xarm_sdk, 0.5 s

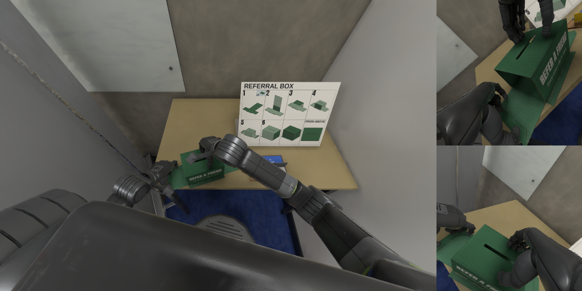R 336 140 907, -7 16 -99, 82 57 4, 57, tips 15 11 124, 21 83 125, 4 83 125, -13 84 122, -28 86 109. L 256 274 815, 9 -6 -99, -100 -2 -9, 42, tips 15 -9 117, 15 -89 119, 6 -43 74, -10 -40 66, -21 -39 59. Base. Head 14 55. Camera 62 18 1421, 55 14 -82, 24 -97 0
right.set_servo_cartesian([336.1, 139.7, 907.1, 177.9, -9.6, 125.3])
right.set_gripper_position(509)
right.move_thumb(15.0, 10.6, 123.8)
right.move_index(21.0, 82.5, 125.1)
right.move_middle(4.1, 83.4, 125.0)
right.move_ring(-12.5, 84.0, 121.8)
right.move_little(-27.7, 85.7, 109.3)
left.set_servo_cartesian([255.8, 274.3, 815.2, -174.9, -3.4, -89.1])
left.set_gripper_position(373)
left.move_thumb(14.9, -9.0, 117.1)
left.move_index(14.9, -88.8, 118.9)
left.move_middle(6.2, -43.5, 74.1)
left.move_ring(-9.7, -40.1, 66.0)
left.move_little(-21.4, -39.2, 59.4)
base.move(0.0, 0.0, 0.0)
head.move(14.0, 55.0)

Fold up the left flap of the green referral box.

right.set_servo_cartesian([335.4, 137.6, 894.1, 178.0, -9.6, 125.1])
right.set_gripper_position(542)
right.move_thumb(14.0, 8.8, 124.6)
right.move_index(21.0, 82.8, 124.5)
right.move_middle(4.2, 85.6, 126.2)
right.move_ring(-12.5, 83.8, 121.8)
right.move_little(-27.6, 85.7, 109.3)
left.set_servo_cartesian([243.1, 294.4, 833.1, -162.4, -14.3, -82.0])
left.set_gripper_position(354)
left.move_thumb(16.7, -9.8, 117.3)
left.move_index(14.9, -86.5, 118.8)
left.move_middle(6.1, -43.6, 74.0)
left.move_ring(-9.8, -40.1, 66.1)
left.move_little(-21.5, -39.1, 59.7)
base.move(0.1, -0.2, 0.0)
